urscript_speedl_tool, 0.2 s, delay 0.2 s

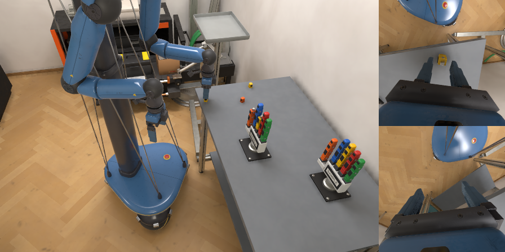R -127 831 779, 0 100 0, 29 0 96, 94. L 97 919 1135, 0 100 0, 13 0 99, 42. Base. Camera 1770, 1 72 70, 100 -1 0

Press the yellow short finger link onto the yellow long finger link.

speedl(in_tool([0.000, 0.000, 0.000, 0.00, 0.00, 0.00]), a=5) # right
rq_move(0) # right
speedl(in_tool([0.000, 0.000, 0.032, 0.00, 0.00, 0.00]), a=5) # left
rq_move(161) # left
set_base([0.000, 0.000, 0.00])
